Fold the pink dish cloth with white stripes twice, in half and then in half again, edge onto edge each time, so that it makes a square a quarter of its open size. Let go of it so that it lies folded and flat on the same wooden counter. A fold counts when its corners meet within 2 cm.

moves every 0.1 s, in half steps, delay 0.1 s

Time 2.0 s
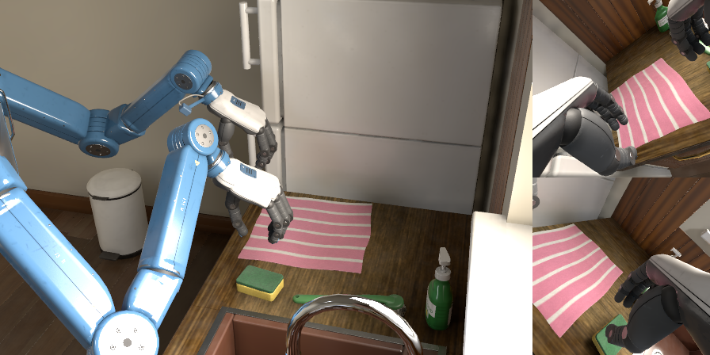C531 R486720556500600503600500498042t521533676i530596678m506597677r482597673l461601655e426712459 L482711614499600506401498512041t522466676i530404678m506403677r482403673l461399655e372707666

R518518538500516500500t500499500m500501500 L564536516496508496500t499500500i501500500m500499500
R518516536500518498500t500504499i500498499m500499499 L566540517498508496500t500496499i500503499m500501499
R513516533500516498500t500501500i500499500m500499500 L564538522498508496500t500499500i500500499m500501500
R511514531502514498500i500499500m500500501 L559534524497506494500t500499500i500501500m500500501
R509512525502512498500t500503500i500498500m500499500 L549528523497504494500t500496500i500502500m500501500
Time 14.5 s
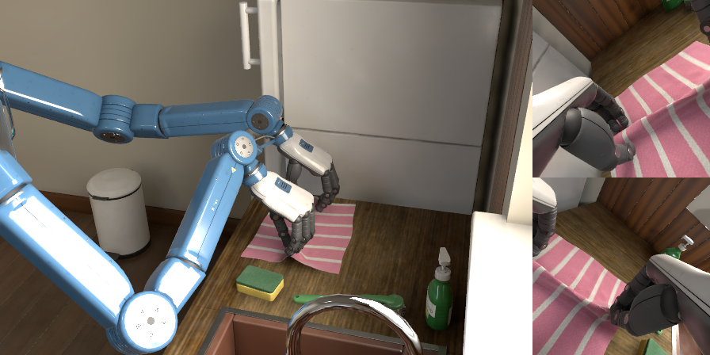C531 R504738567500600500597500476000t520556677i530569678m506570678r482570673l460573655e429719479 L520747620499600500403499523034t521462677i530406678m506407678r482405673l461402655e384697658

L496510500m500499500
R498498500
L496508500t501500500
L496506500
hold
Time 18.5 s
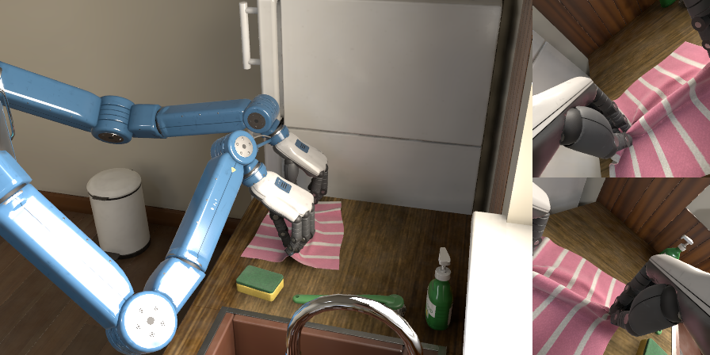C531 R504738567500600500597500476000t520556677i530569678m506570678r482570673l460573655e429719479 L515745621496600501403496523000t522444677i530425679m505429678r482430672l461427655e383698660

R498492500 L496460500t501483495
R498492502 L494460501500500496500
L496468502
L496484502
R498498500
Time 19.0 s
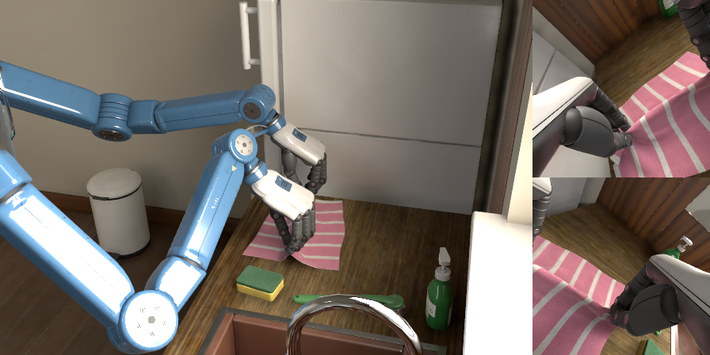C531 R505737568500600500597500476000t520556677i530569678m506570678r482570673l460573655e429718479 L515738621499600500403499524000t522444678i530424679m505429678r482430672l461427655e383697662

hold
hold
hold
hold
hold
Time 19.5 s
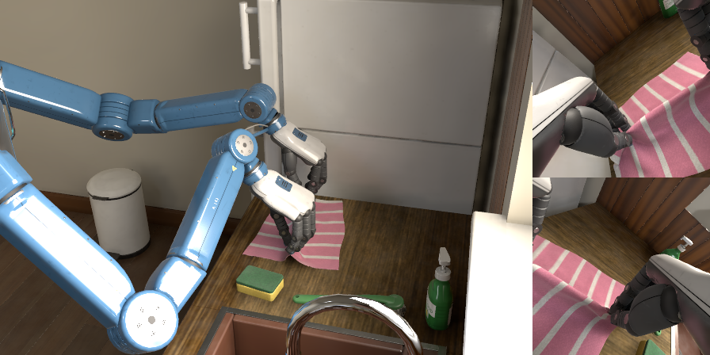C531 R505737567500600500597500476000t520556677i530569678m506570678r482570673l460573655e429718479 L515738621499600500403499524000t522444678i530424679m505429678r482430672l461427655e383697662

R500492498 L500492498
R504486498502500498500 L506486495502500498500
R509476493504500498500 L513476493504500498500
R513468489506500497500 L519468488506500497500
R520456484510498497500 L528458479510502497500e539444488
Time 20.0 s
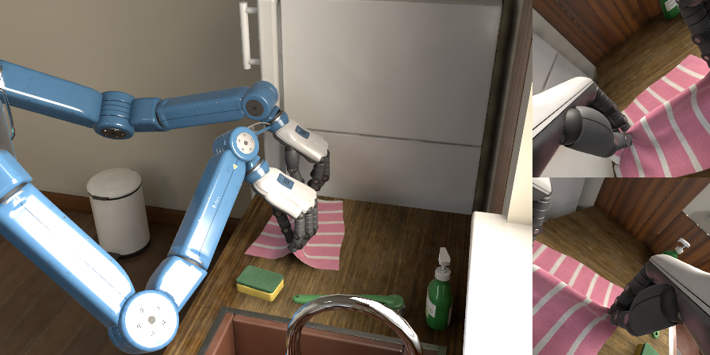C531 R507732566501600503597499476000t520556677i530569678m506570678r482570673l460573655e430717478 L519734620500600503403499524000t522444678i530424679m505429678r482430672l461427655e386693660

R528450479512498497500 L536452474512502495500e548420495
R537444472512500497500 L545446471512500495500e553406485
R543440470512500497500 L553446467510500495500e557400466
R551438465510502497500 L562446462510500495500e562392441
R556438462508502497500 L570446461508500495500e560386418
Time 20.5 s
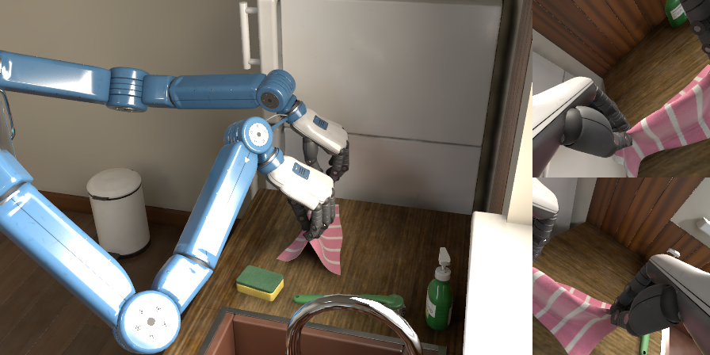C531 R519718559503599513597500477000t520556677i530569678m506570678r482570673l460573655e434712473 L533721612502599513403499524000t522444678i530424679m505429678r482430672l461427655e400668654

R547450469506502497500 L559454466506502495500e548406413
R528466479504502498500 L536466478504502496500e529434433
R486484499 L492486499e503472506
R447498517498502498500 L450498519498502496500e482492578
R419510530494502501500 L419512532494502499500e467502612
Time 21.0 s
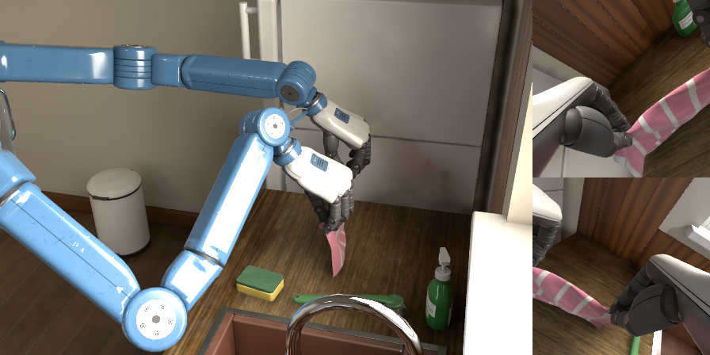C531 R522712555504599516597500475000t520556677i530569678m506570678r482570673l460573655e435709472 L538715608504599517403500526000t522443678i530424679m505429678r482430672l461427655e404653652

R411516533494502501500 L409518533492502501500e462512604
R418524528494502503500 L418526526490502505500
R428534523490502505500 L430532519491504507500
R436542521490502505500 L439540516491504507500
R438548522490502505500e485518514 L444544520491502507500
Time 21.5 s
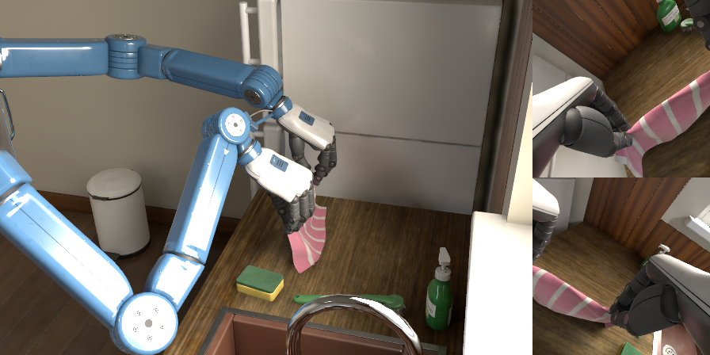C531 R501719562504599509596499473000t520556677i530569678m506570678r482570673l460573655e430716474 L519722614504599510404501528000t522443678i530424679m505429678r482430672l461427655e393658676

R440552522490502505500 L446546520491502507500
R444550522492502503500 L448548519490502505500
R444554520492502503500 L449550517490502505500
R447556517492502503500 L451550515492502505500
R451552517494500503500 L455546513494502503500
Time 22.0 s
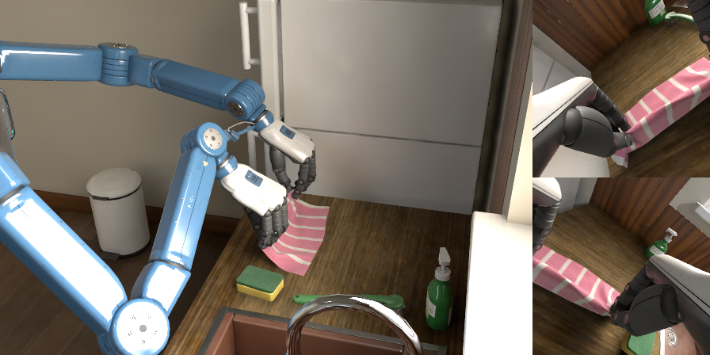C531 R487734567502600502596499471000t520556677i530569678m506570678r482570673l460573655e424722477 L506735618501600503405500530000t522443678i530424679m505429678r482430672l461427655e383668686

R455546515496500502500 L457540514
R461536512496500502500e486514505 L463530512496500502500
R467528509 L469520509
R481516506 L479514506
R486510505 L486508503
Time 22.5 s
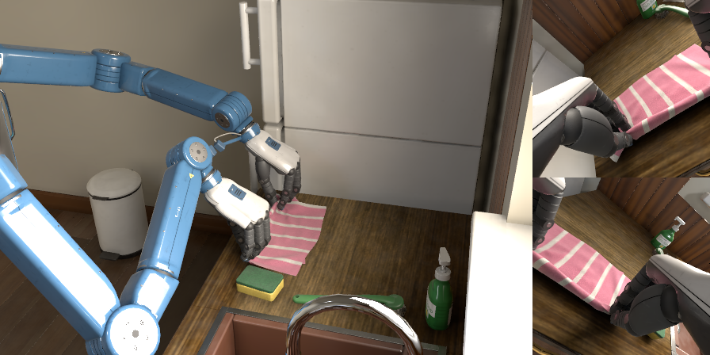C531 R478743569501600500596499471000t520556677i530569678m506570678r482570673l460573655e419726477 L498743621501600500405501530000t522443678i530424679m505429678r482430672l461427655e376674692

R492504503
hold
hold
R500490498 L500490500
R506480497 L504482500
